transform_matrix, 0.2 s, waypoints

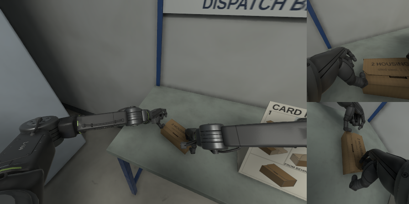R 448 -44 54, -8 -3 -100, 94 33 -8, 26, tips 14 13 90, 13 66 90, 5 37 63, -8 34 55, -18 33 50. L 549 81 56, 13 -56 -82, -98 7 -20, 26, tips 17 -12 90, 13 -66 91, 5 -37 62, -8 -34 55, -17 -33 50. Base. Camera 135 23 535, 73 22 -64, 28 -96 0
right matrix: -0.329 0.941 -0.077 0.448 0.944 0.328 -0.027 -0.044 0.000 -0.081 -0.997 0.054; gripper: 0.026; thumb: 0.014 0.013 0.090; index: 0.013 0.066 0.090; middle: 0.005 0.037 0.063; ring: -0.008 0.034 0.055; little: -0.018 0.033 0.050
left matrix: -0.169 -0.977 0.132 0.549 -0.829 0.068 -0.556 0.081 0.534 -0.203 -0.821 0.056; gripper: 0.026; thumb: 0.017 -0.012 0.090; index: 0.013 -0.066 0.091; middle: 0.005 -0.037 0.062; ring: -0.008 -0.034 0.055; little: -0.017 -0.033 0.050
base: 0.000 0.000 0.000

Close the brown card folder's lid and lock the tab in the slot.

right matrix: -0.331 0.940 -0.081 0.447 0.944 0.330 -0.029 -0.043 -0.001 -0.086 -0.996 0.049; thumb: 0.013 0.013 0.090; index: 0.012 0.067 0.092; middle: 0.005 0.036 0.063
left matrix: -0.171 -0.976 0.134 0.549 -0.828 0.069 -0.556 0.084 0.534 -0.206 -0.820 0.055; gripper: 0.027; thumb: 0.016 -0.012 0.090; middle: 0.005 -0.036 0.063
